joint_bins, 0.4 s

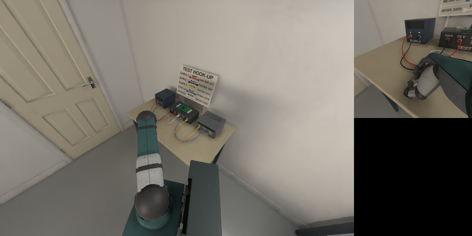R joints 66 74 74 -23 58, 398 -662 12, 66 -22 -72, -32 -95 0, 15, tips 17 26 106, 17 68 108, 6 43 74. Torso joints 742. Base. Head -78 43. Camera -43 91 850, 15 -72 -68, -98 -20 0

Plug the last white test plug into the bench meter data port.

128 125 126 139 104 38 128 129 128 128 127 128 128 128 128 128 128 128 128 128 128
